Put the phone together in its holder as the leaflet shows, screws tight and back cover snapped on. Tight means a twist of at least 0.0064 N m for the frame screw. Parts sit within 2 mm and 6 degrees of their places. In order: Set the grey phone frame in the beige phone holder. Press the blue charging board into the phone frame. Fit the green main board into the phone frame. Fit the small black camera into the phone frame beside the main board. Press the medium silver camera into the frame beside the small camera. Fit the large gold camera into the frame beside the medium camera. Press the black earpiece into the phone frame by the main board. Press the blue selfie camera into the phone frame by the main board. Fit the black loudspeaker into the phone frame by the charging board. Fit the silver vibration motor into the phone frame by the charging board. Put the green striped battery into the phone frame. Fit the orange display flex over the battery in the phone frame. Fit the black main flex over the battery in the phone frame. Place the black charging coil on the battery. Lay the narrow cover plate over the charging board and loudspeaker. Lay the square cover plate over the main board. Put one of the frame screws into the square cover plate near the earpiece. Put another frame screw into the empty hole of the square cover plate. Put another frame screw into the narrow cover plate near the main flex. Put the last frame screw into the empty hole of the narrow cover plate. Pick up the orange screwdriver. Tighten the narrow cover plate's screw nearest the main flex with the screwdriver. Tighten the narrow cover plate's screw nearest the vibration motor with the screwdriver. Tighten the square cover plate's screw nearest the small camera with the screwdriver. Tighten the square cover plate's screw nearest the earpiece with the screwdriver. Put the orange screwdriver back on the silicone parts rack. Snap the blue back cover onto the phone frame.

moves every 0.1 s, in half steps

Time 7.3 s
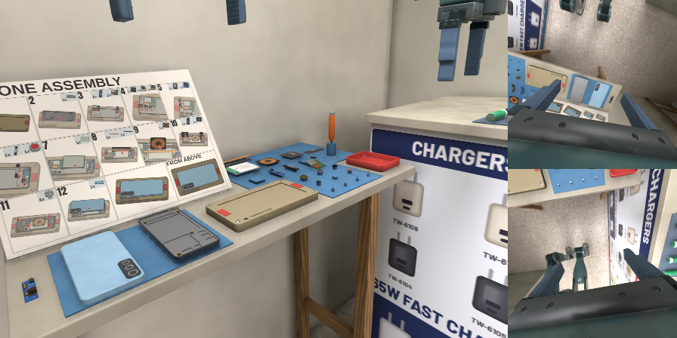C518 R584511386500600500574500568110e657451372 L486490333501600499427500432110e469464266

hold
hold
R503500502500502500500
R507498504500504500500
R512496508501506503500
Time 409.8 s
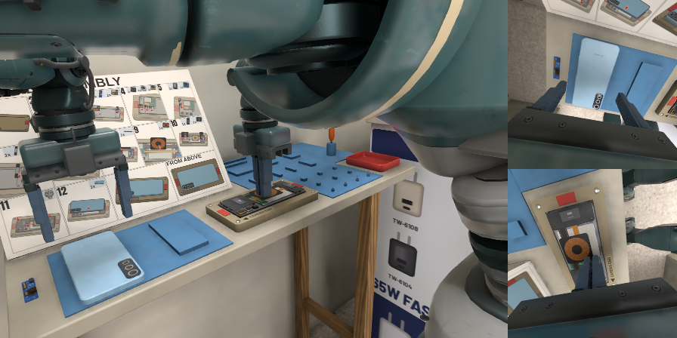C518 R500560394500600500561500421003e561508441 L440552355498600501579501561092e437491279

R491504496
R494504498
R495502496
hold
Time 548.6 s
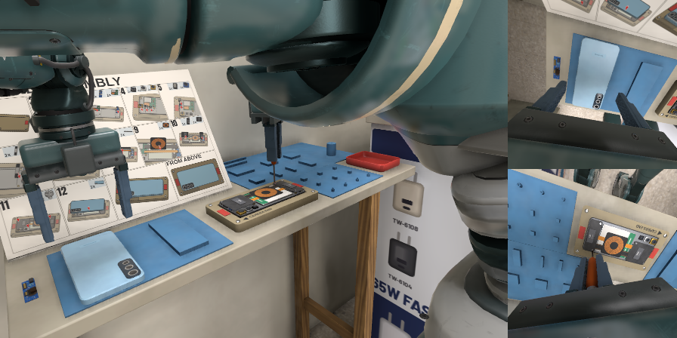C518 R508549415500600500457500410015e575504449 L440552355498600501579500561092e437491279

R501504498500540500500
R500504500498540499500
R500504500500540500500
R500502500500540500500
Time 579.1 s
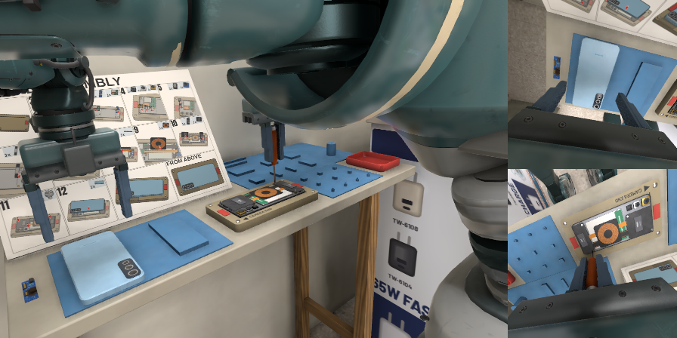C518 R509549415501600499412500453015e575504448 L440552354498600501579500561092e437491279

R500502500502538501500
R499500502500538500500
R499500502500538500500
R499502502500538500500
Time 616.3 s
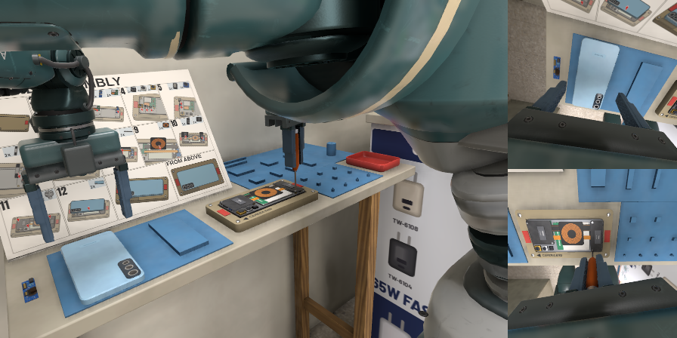C518 R518549401500600500564500577015e576496450 L440552355499600501579500561092e437490279

R502502501500526500500
R502500501500526500500
R500500503500526500500
R499502502500526500500
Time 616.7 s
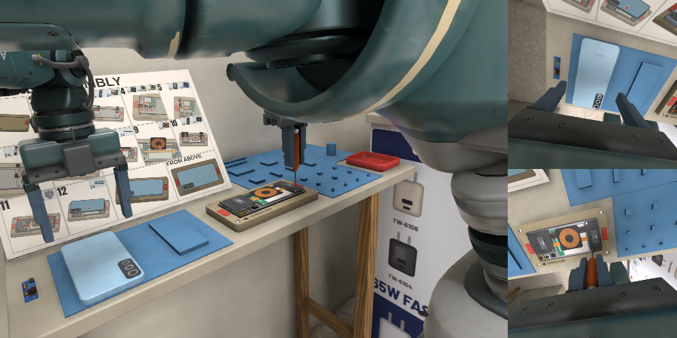C518 R518549401499600500579501562015e576496450 L440552355499600501579500561092e437490279

R498502499501524498500
R498500499501524498500
R500498500500526500500
R500500500499526502500
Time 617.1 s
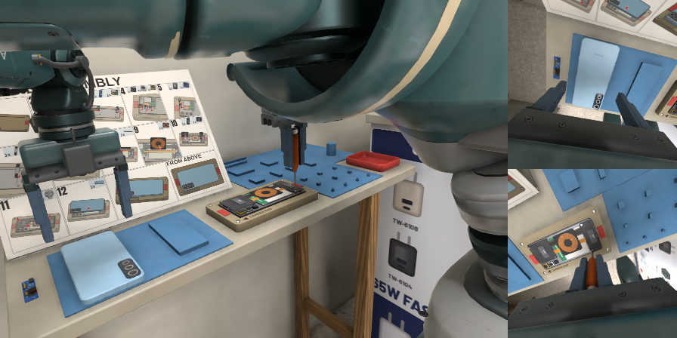C518 R518549401500600500588500548015e576496450 L440552355499600501579500561092e437490279

R501502498499526502500
R501502498500526500500
R503500500500526500500
R503502500500524500500
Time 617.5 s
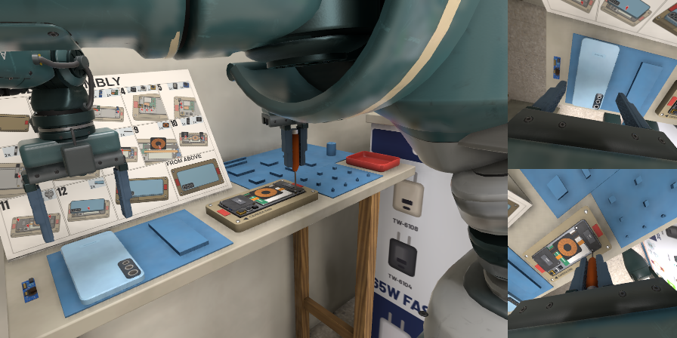C518 R518549401499600500596501528015e576497450 L440552355499600501579500561092e437490279

R502502501500524500500
R500502503498526499500
R500502503498526499500
R499500502501526498500
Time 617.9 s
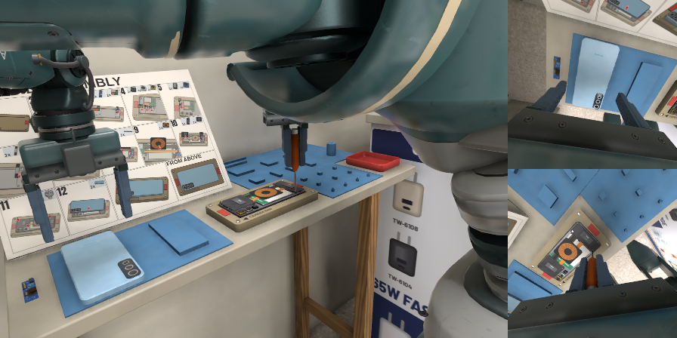C518 R517549401499600500600501509015e577498450 L440552355498600501579500561092e437490279

R500500500503526500500
R499500502500526500500
R500500500500526500500
R500502500500526500500
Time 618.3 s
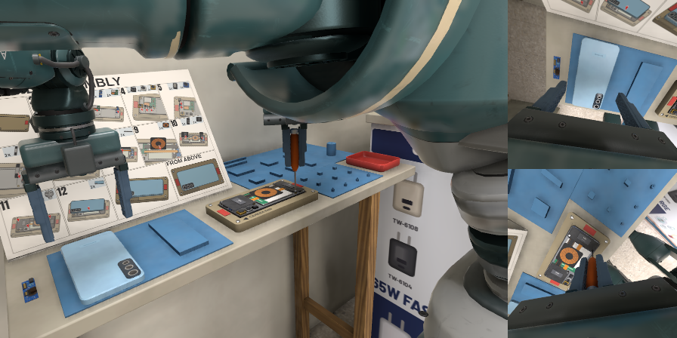C518 R517549401500600500599500490015e576498450 L440552355498600501579501561092e437490279

R501500498502524501500
R500500500500524500500
R501502498500526500500
R501502498500526500500
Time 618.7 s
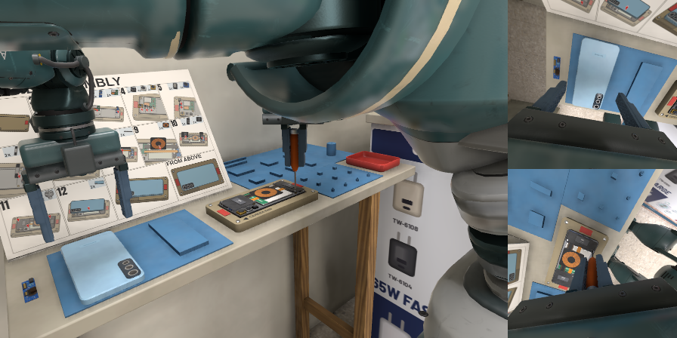C518 R517549401500600501596501471015e576498450 L440552355498600501579500561092e437490279

R502500501500526500500
R502500501500526500500
R502502501500526500500
R502502501500526500500
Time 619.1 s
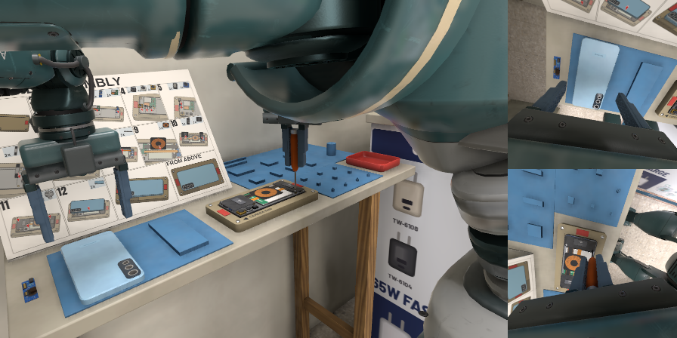C518 R517549401499600500589501454015e577499450 L440552354498600501579500561092e437490279

R502502501500526500500
R499502502501526498500
R497502500501524498500
R500500500500526500500
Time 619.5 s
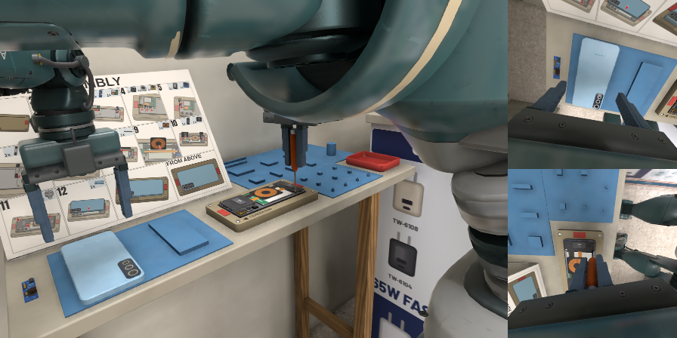C518 R517549402500600500580500440015e576500450 L440552354498600501579500561092e437490279

R500500497502526501500
R498500499500526500500
R500500500500524500500
R500500500500520500500
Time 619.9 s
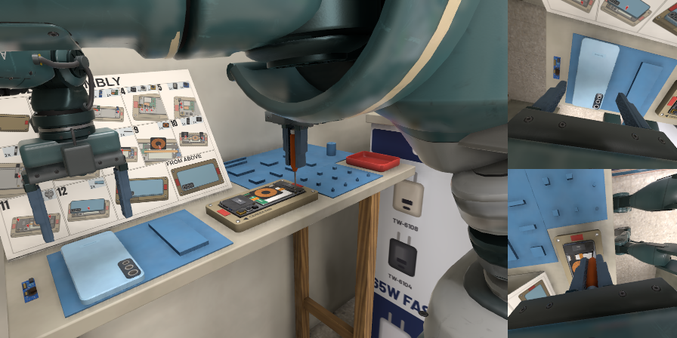C518 R517549402500600500567500426015e576500450 L440552355499600501579500561092e437490279

hold
hold
R500502500
hold
hold
hold
hold
R500500500
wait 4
R500502500
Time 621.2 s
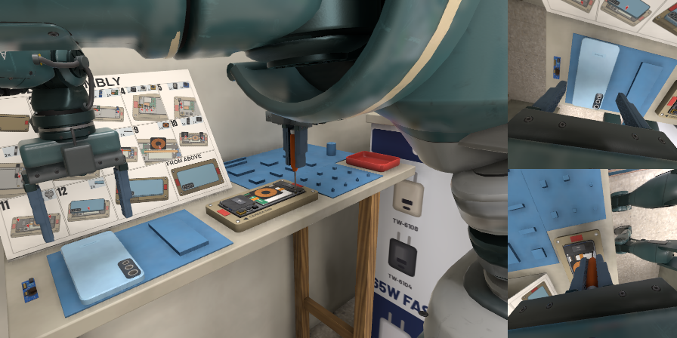C518 R517549402500600501564500423015e576500450 L440552355498600501579500561092e437490279

R500504500500506500500
R500504500500516500500
R500504500500522500500
R500504500500524500500
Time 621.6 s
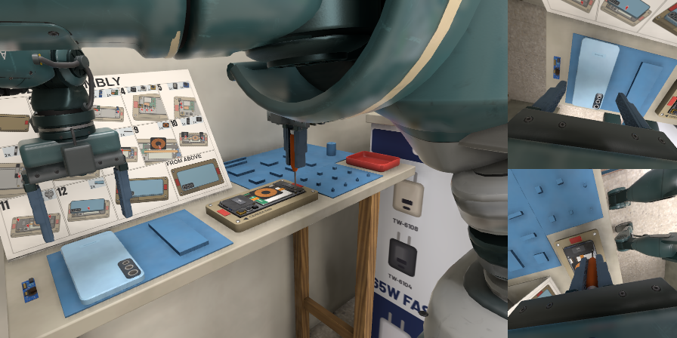C518 R517549402500600501554500416015e576500449 L440552355498600501579500561092e437490279

R500504500500524500500
R500502500500524500500
R500502500500526500500
R500504500500526500500
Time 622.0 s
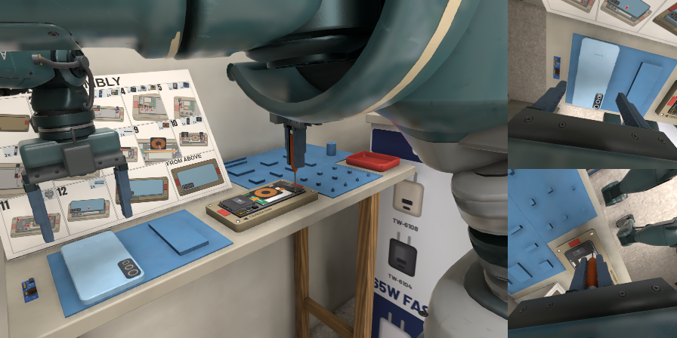C518 R517549402500600500538500408015e576501449 L440552354499600501579500561092e437490279

R500504500500524500500
R500502500500524500500
R500504500500524500500
R500504500500524500500
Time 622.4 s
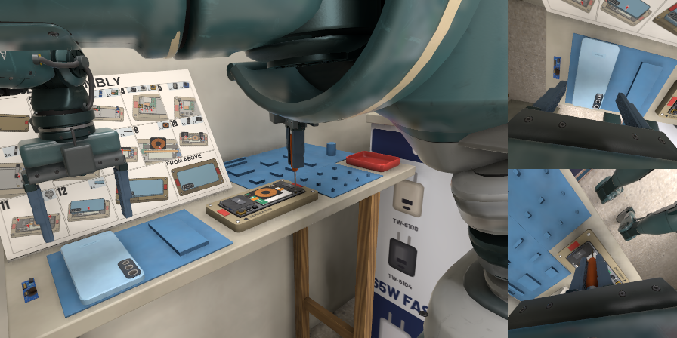C518 R517549402500600500522500402015e576502449 L440552354498600501579500561092e437490279

R500502500500524500500
R500502500500526500500
R500504500500526500500
R501504498502524501500
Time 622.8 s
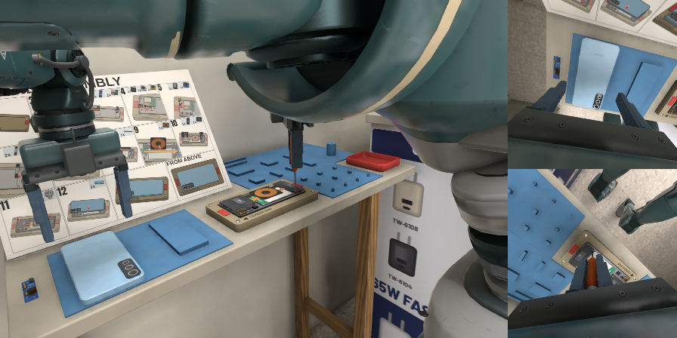C518 R517549402500600500503500400015e576502449 L440552354498600501579500561092e437490279

R500502500500524500500
R500502500500524500500
R500502500500524500500
R502504501500524500500
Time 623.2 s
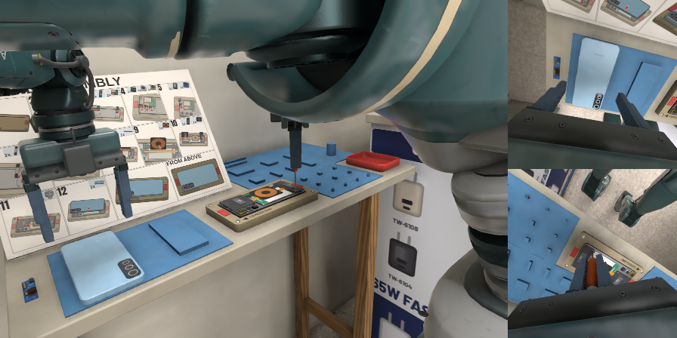C518 R518549402500600500486500401015e576503449 L440552354498600501579500561092e437490279

R500504500500524500500
R500502500501526498500
R500502500501526498500
R502504501500524500500
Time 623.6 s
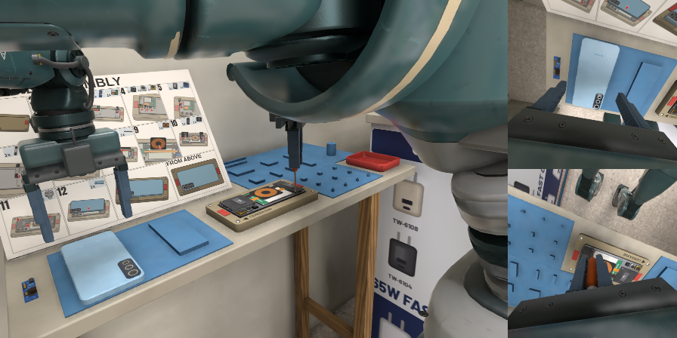C518 R518549403501600500468500405015e576504449 L440552354499600501579500561092e437490279

R500504500500524500500
R500502500500524500500
R502502501500524500500
R502504501500524500500
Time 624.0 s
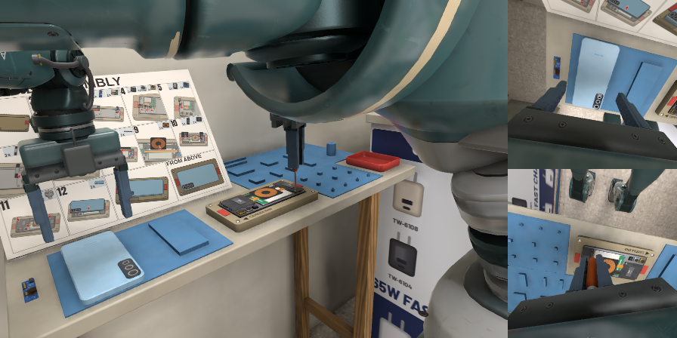C518 R518549403500600500452500412015e576504449 L440552354499600501579500561092e437490279

R500504500501526498500
R500502500501526498500
R500502500500524500500
R500502500500524500500
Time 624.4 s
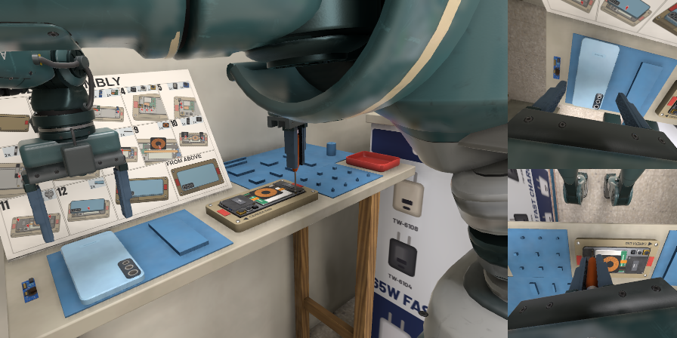C518 R518549403500600500438500421015e576505449 L440552355499600501579500561092e437490279

R500504500500524500500
R500502500500524500500
R500502500500524500500
R500502500500524500500
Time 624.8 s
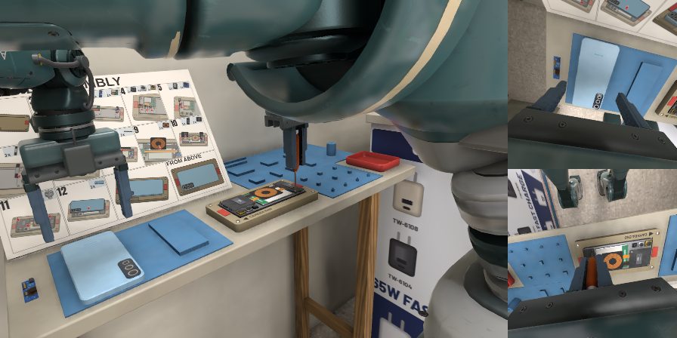C518 R518549403500600500424500435015e576506448 L440552355498600501579500561092e437490279

R500504500500524500500
R500504500500526500500
R499502502498526499500
R499502502498524499500
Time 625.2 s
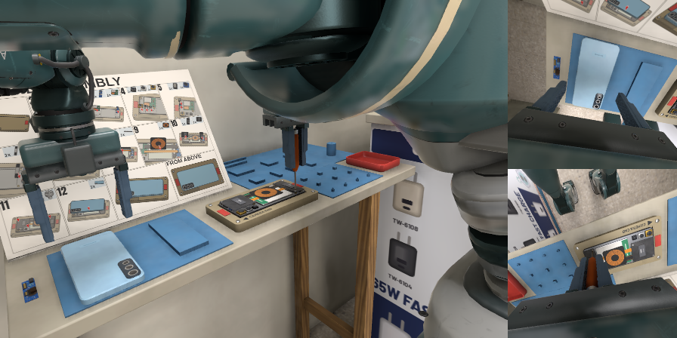C518 R519549403500600500414500448015e576506448 L440552354498600501579500561092e437490279

R500502500500524500500
R501504498503524500500
R500502500501524498500
R500502500500524500500
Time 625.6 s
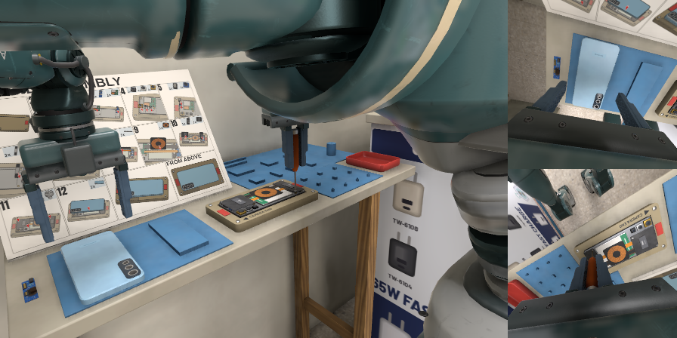C518 R519549402501600500406501466015e575507448 L440552354499600501579500561092e437490279

R500504500500524500500
R500502500500524500500
R499502502498524499500
R499502502498524499500
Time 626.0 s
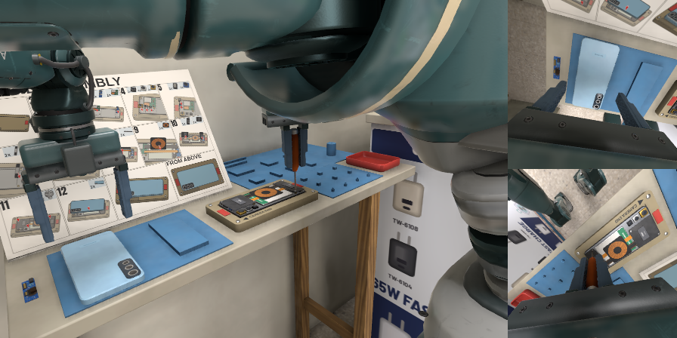C518 R519549402501600499401500483015e576508448 L440552355498600501579500561092e437490279

R500502500500526500500
R503504500502526501500
R502504501500524500500
R500502503498524499500
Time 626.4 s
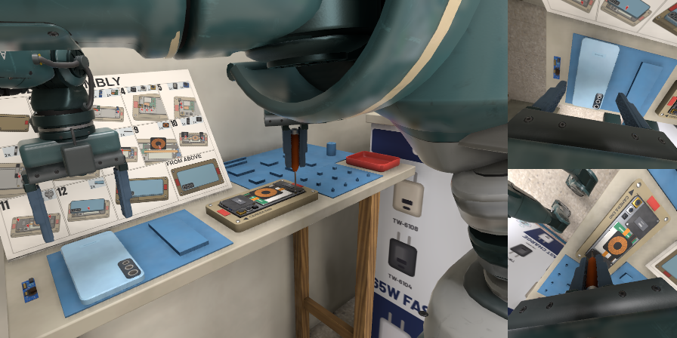C518 R519549402500600499400500502015e576509448 L440552354498600501579500561092e437490279

R500502500501524498500
R500504500501524498500
R500502500501524498500
R500502500500524500500
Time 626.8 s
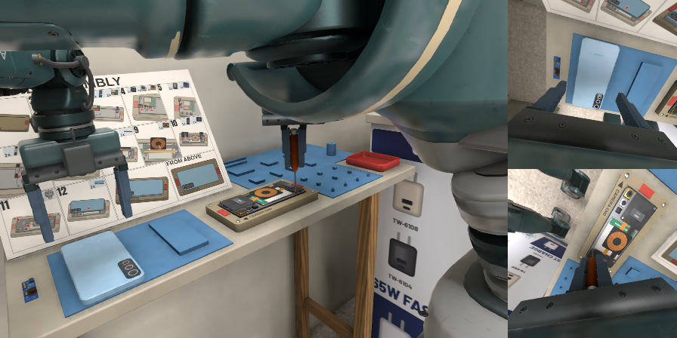C518 R519549402500600500402500517015e575509447 L440552354498600501579500561092e437490279

R500502500500524500500
R500504500500524500500
R502502501500524500500
R502502501500524500500
